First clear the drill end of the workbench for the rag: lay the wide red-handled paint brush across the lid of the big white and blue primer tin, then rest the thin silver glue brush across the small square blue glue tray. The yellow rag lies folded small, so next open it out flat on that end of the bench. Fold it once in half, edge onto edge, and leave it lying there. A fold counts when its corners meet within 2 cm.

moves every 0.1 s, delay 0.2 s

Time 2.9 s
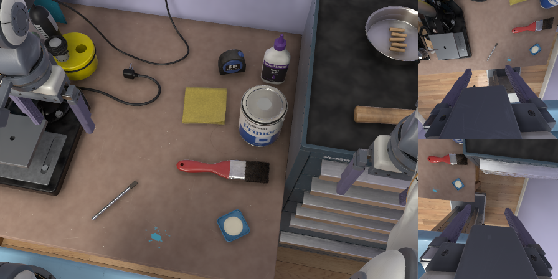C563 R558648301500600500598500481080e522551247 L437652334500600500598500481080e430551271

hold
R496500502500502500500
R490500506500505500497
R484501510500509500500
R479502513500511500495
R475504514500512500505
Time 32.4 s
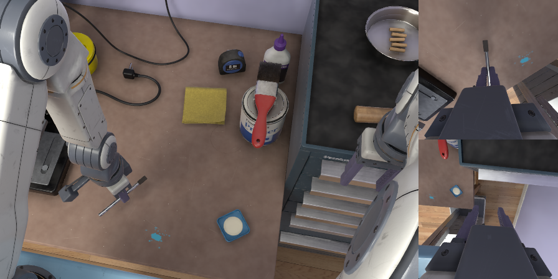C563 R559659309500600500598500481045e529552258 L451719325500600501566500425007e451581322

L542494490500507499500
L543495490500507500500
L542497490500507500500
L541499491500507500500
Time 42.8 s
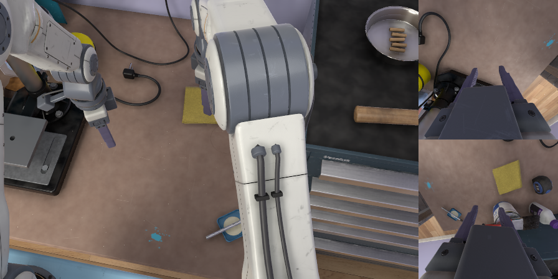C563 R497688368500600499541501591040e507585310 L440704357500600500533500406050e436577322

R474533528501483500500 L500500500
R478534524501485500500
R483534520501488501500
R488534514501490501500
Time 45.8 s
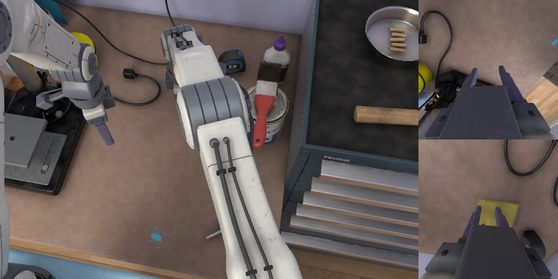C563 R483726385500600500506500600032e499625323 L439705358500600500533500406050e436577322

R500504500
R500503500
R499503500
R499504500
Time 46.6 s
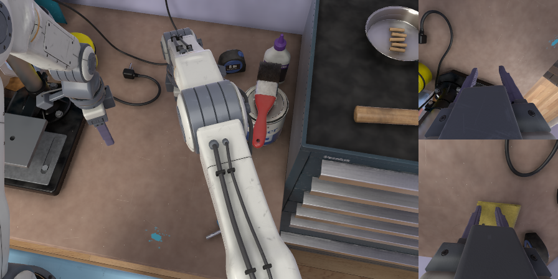C563 R483728385500600500506500600032e499628323 L439705358500600500533500406050e436577322

R501503500
R500503500
R500503500
R500504500
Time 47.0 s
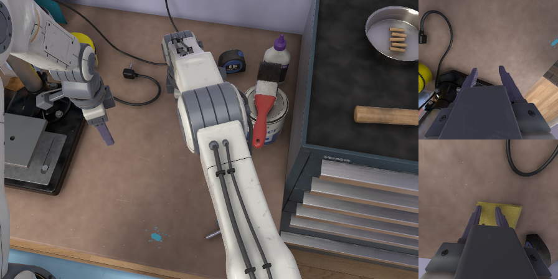C563 R483730385500600500506500600032e499629323 L439705358500600500533500406050e436577322

R500505500
hold
R500500500
hold
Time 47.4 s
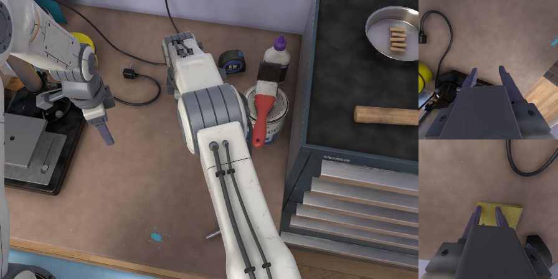C563 R483731385500600500506500600032e499630323 L439705358500600500533500406050e436577322

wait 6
R500501499500500500494
R500501500
R500501501
R500501503500500500496
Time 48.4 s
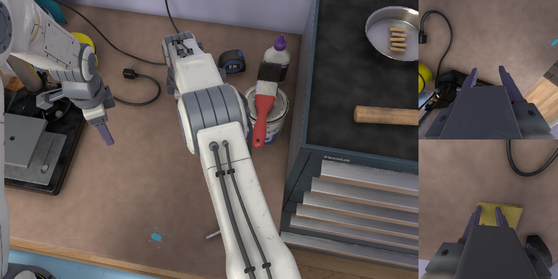C563 R483731385500600500506500600026e499630323 L439705358500600500533500406050e436577322

R500501503500500500494
R500501503500500500496
R500501503500500500494
R500501503
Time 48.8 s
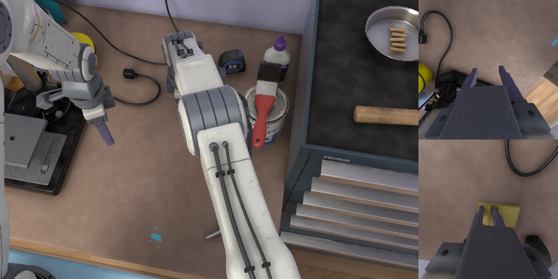C563 R483731386500600500506500600018e499632324 L439705358500600500533500406050e436577322

R500501503
hold
hold
hold
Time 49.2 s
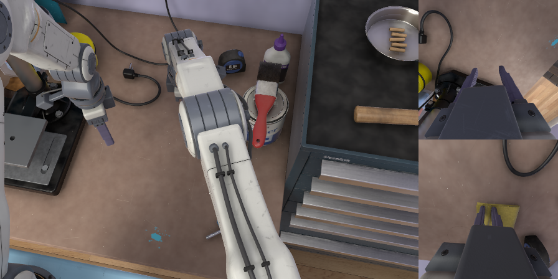C563 R483731387500600500505500600014e499633324 L439705358500600500533500406050e436577322

R501501501500500500496
R501500502
R501500502500500500497
R501500502
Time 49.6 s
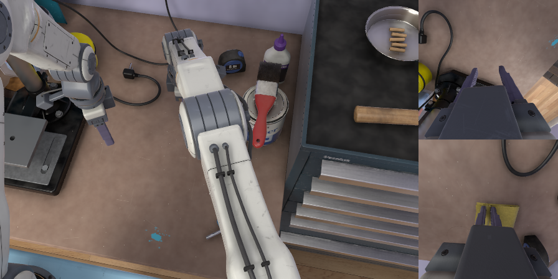C563 R483731387500600500505500600010e499634324 L439705358500600500533500406050e436577322

R500500502500500500497
R500500502
hold
hold
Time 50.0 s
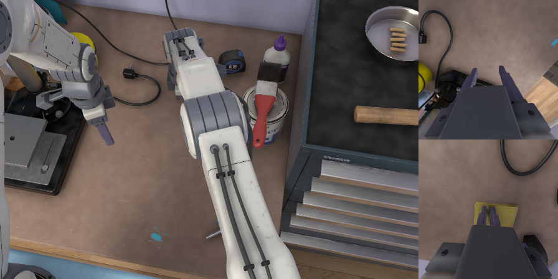C563 R483731388500600500505500600007e499635324 L439705358500600500533500406050e436577322

hold
R501497501
R502495501
R504492502
R504490502
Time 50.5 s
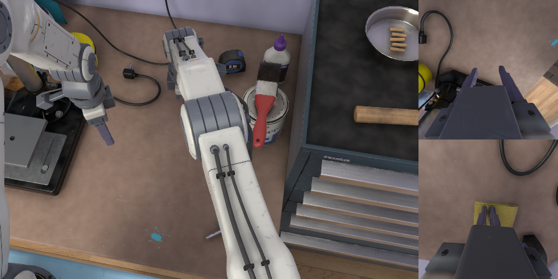C563 R484730388500600500505500600007e499635324 L439705358500600500533500406050e436577322

R505488502
R505487502
R506488502
R505489503
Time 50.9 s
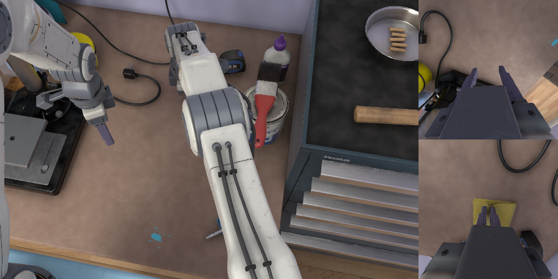C563 R485726389500600500506500600007e500632324 L439705358500600500533500406050e436577322

R505490502
R504492501
R503494500
hold
